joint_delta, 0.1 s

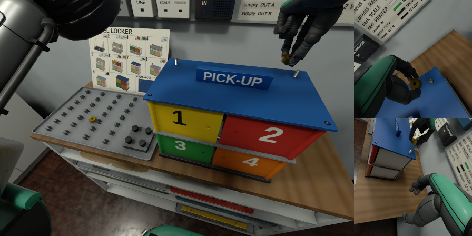R joints 97 80 -58 88 117 -95 -43, 450 -398 331, 0 0 -100, 50 86 0, 50, tips 15 14 124, 24 79 126, 6 79 125, -10 40 66, -21 39 60. L joints 123 1 -89 78 79 -87 76, 513 -133 322, 0 0 -100, -100 2 0, 21, tips 15 -28 124, 24 -64 125, 6 -65 126, -10 -42 56, -22 -42 51. Torso joints 229. Base. Head 15 40. Camera 143 22 478, 64 20 -74, 26 -96 -4

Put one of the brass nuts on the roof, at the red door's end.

R500500500500501500500501t500500500i500499500m500500500r500500500l499500499 L496454502450493502499485t501487497i499506498m500507497r500500500l500500500 B500500500
